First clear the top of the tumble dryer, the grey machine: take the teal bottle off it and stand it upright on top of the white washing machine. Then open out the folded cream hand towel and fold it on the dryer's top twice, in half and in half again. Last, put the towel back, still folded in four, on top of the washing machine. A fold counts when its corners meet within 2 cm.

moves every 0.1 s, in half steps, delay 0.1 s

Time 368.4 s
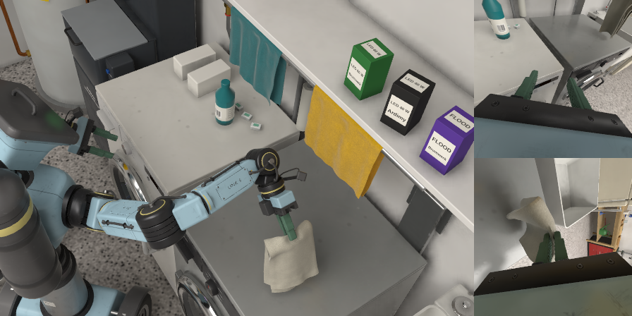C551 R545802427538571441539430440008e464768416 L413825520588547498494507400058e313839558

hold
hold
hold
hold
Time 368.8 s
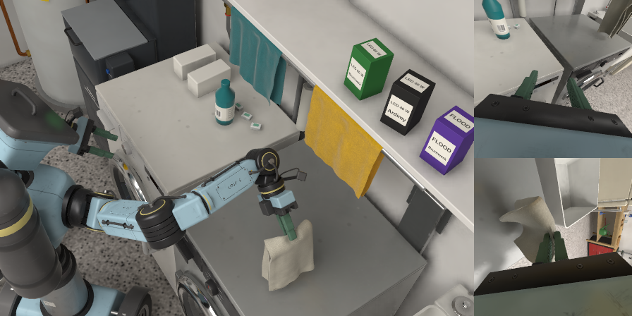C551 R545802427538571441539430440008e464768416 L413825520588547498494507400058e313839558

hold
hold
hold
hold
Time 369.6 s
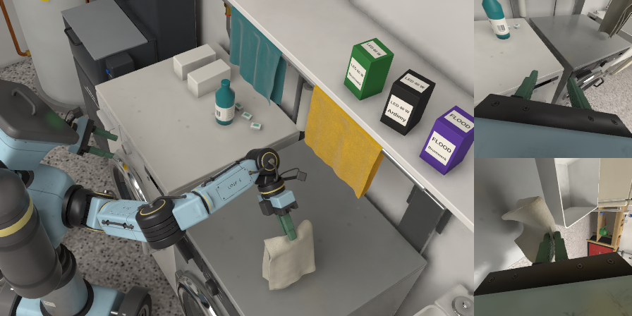C551 R545802427538571441539430440008e464768416 L413825520588547498494507400058e313839558

hold
hold
hold
hold
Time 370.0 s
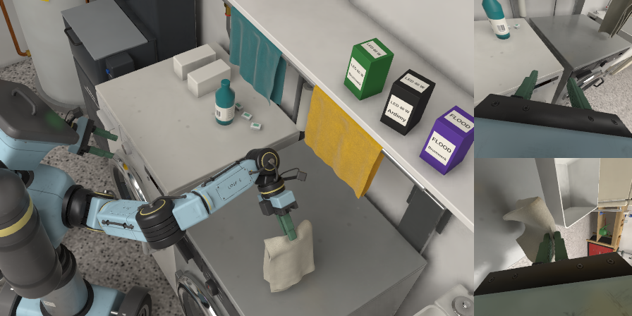C551 R545802427538571441539430440008e464768416 L413825520588547498494507400058e313839558

hold
hold
hold
hold
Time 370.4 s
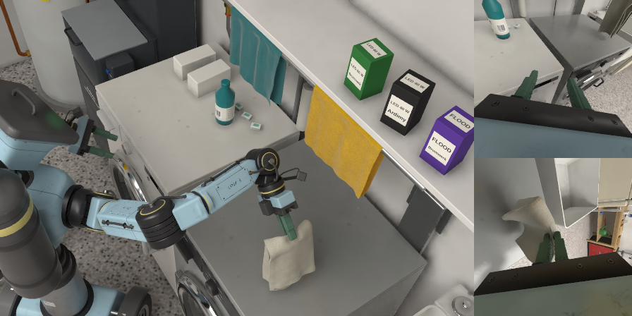C551 R545802427538571441539430440008e464768416 L413825520588547498494507400058e313839558

hold
hold
hold
hold
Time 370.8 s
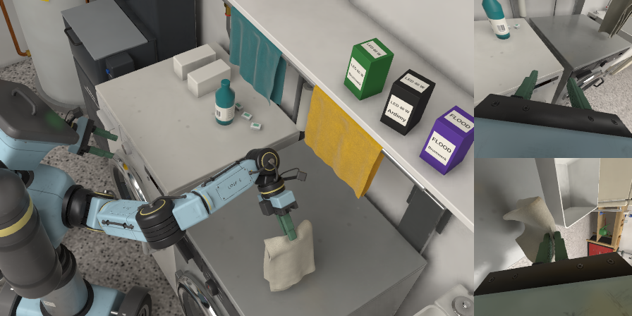C551 R545802427538571441539430440008e464768416 L413825520588547498494507400058e313839558

hold
hold
hold
hold
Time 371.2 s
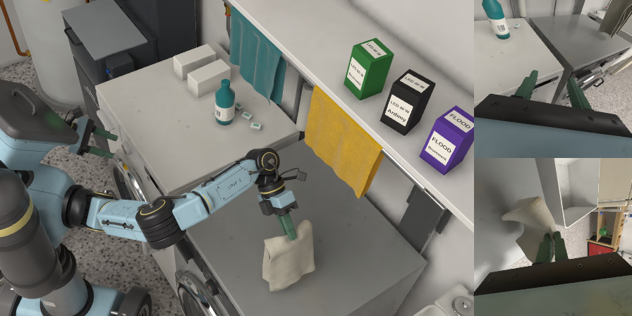C551 R545802427538571441539430440008e464768416 L413825520588547498494507400058e313839558

hold
hold
hold
R502500499503500501500
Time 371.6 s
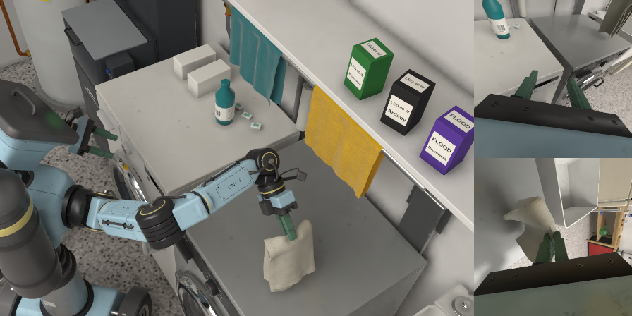C551 R545802427538571441539430440008e464768416 L413825520588547498494507400058e313839558

R503502497508500505500
R503504497517500511500
R503504497525500514500
R504504494528500517500
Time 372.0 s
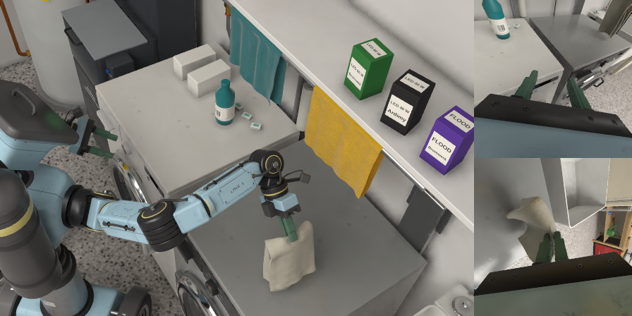C551 R545802427534578448542438434008e464769415 L413825520588547498494507400058e313839558

R504502494528500519500
R504502494531500520500
R504502494531500520500
R505502496530500519500
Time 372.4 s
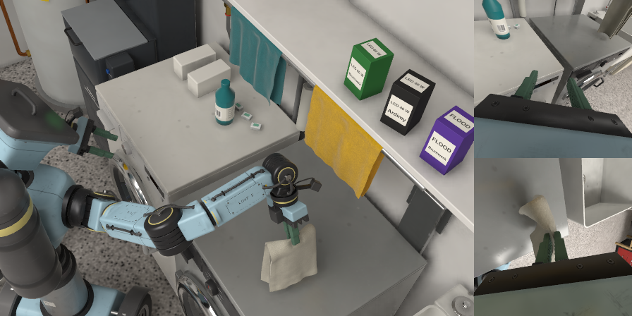C551 R546803425521592467550461423008e468773415 L413825520588547498494507400058e313839558

R505502496528500519500
R504500494528500519500
R504500494528500519500
R503498497528500517500
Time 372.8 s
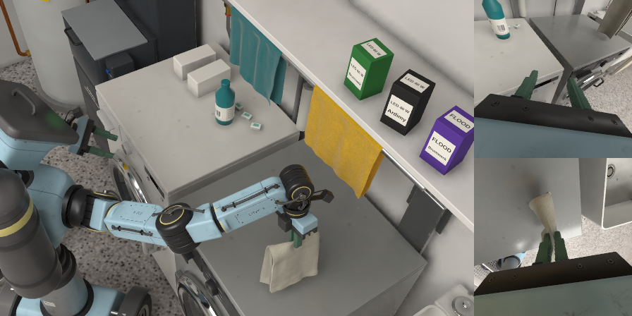C551 R547803424508599488554486417008e474777419 L413825520588547498494507400058e313839558

R503500497525500516500
R501504497516502513500
R501502497508502505500e523506556
hold
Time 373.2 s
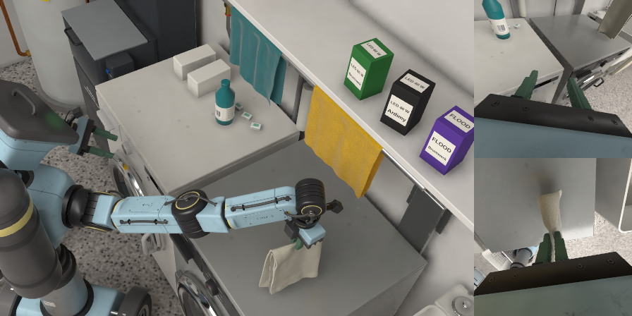C551 R547804424497600504554506416008e482780431 L413825520588547498494507400058e313839558

hold
hold
hold
hold
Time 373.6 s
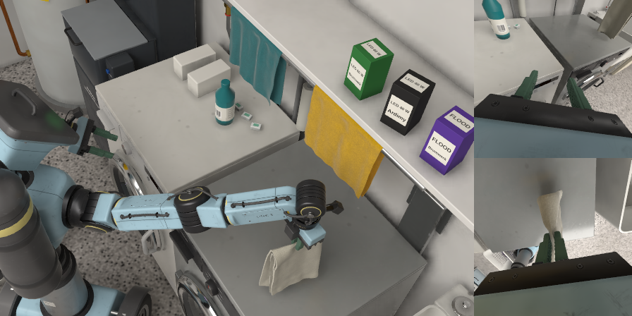C551 R548803424497600505554505416008e483780435 L413825520588547498494507400058e313839558

hold
hold
hold
hold
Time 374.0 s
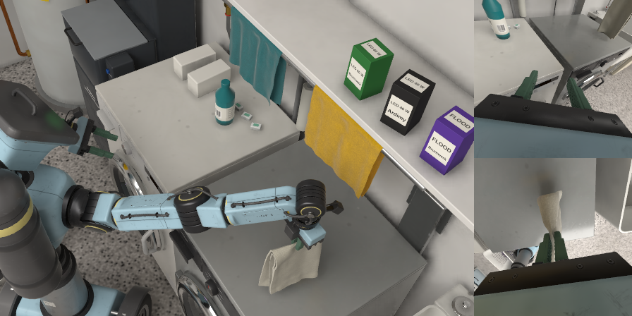C551 R548803424497600505554505416008e483780435 L413825520588547498494507400058e313839558

hold
hold
hold
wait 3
R492498514
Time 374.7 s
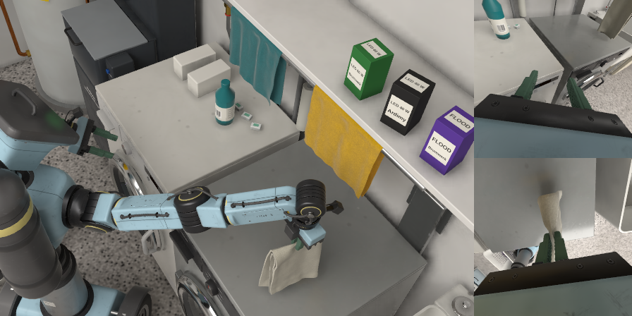C551 R548803423497600505554505416008e483780435 L413825520588547498494507400058e313839558

R484498525
R477496530500500500500e462476448
R475496535498500501500
R474498539497500499500
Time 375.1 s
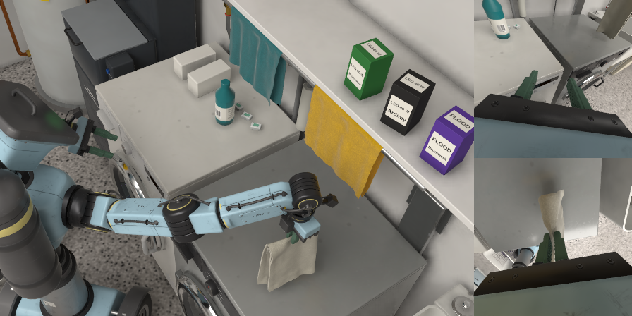C551 R544803429498600503554504416008e477777426 L413825520588547498494507400058e313839558

R474498539
R473496538500500500500
R474496539498500501500
R476500534
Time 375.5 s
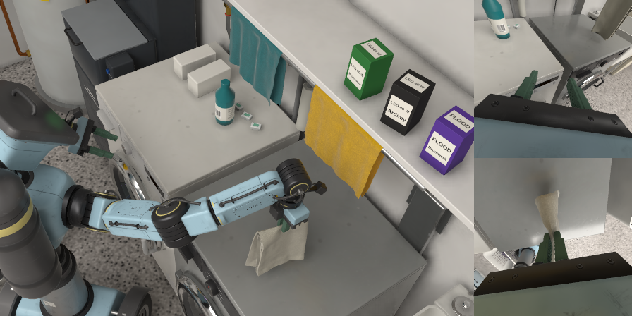C551 R539802437499600501554502416008e472773420 L413825520588547498494507400058e313839558

R482502526499498498500
R491508516
R496514506500500500500
R501516497
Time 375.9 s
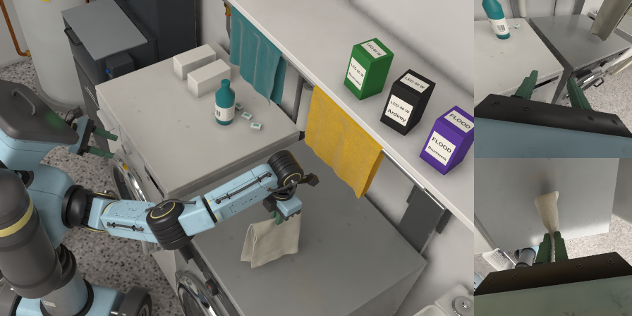C551 R536803442500600500555500416008e469772418 L413825520588547498494507400058e313839558

R504516494
R505514492
R507512489
R508510488
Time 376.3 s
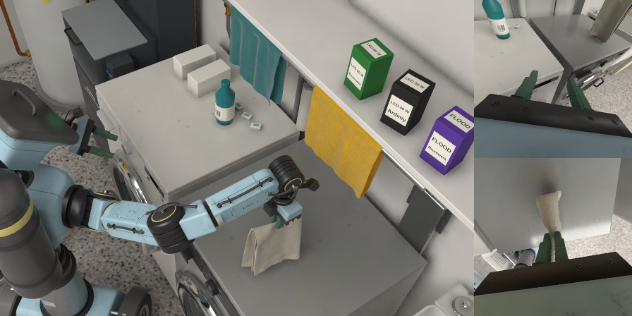C551 R536806441499600500554500416008e469773417 L413825520588547498494507400058e313839558

R508512488
R508512486
R508510486
R505506492
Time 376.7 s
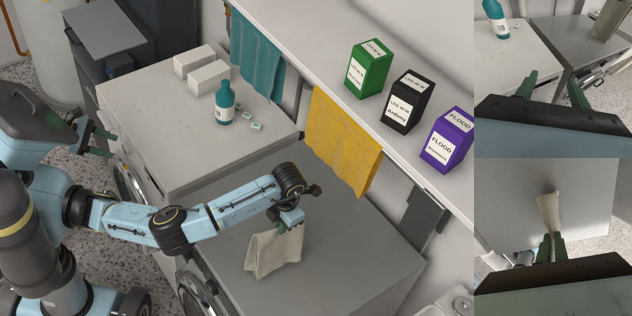C551 R538809438499600500554501416008e470775416 L413825520588547498494507400058e313839558

hold
hold
hold
hold
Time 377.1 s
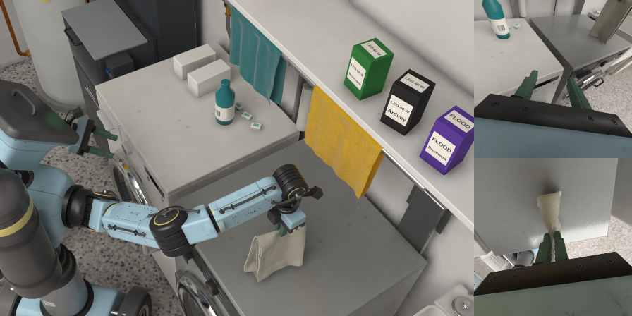C551 R539810437499600500554500416008e471776416 L413825520588547498494507400058e313839558

hold
hold
hold
hold
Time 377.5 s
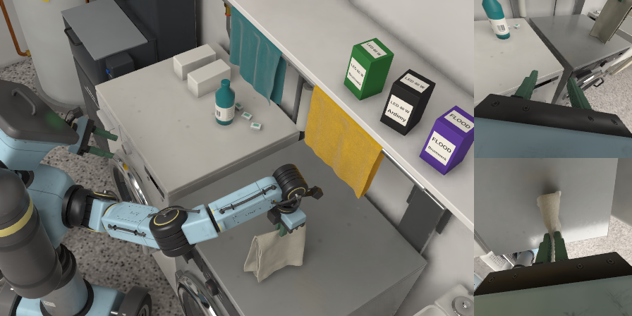C551 R539810437499600500554500416008e471776416 L413825520588547498494507400058e313839558

hold
hold
hold
hold
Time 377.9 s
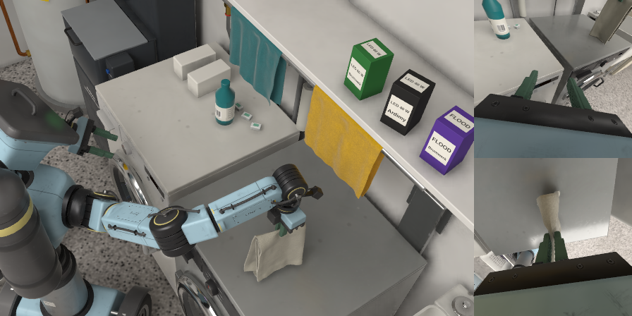C551 R539810437499600500554500416008e471776416 L413825520588547498494507400058e313839558

hold
hold
hold
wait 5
R496504506
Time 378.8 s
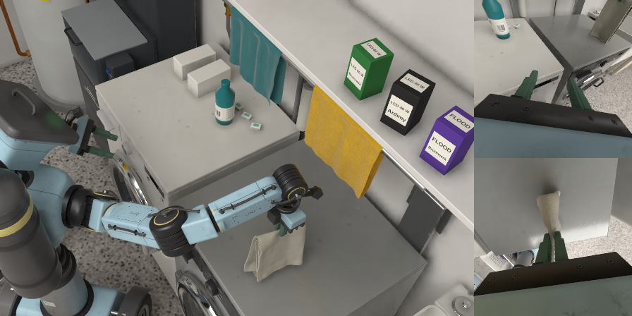C551 R539810437499600500554500416008e471776416 L413825520588547498494507400058e313839558

R492510512
R490510512
R492510512
R492512512
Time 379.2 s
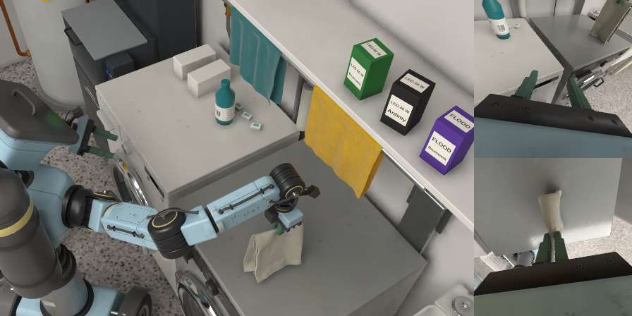C551 R537811439500600500554500416008e470776414 L413825520588547498494507400058e313839558

R492514512500500500500e492496495
R492516512
R493520511
R495524508
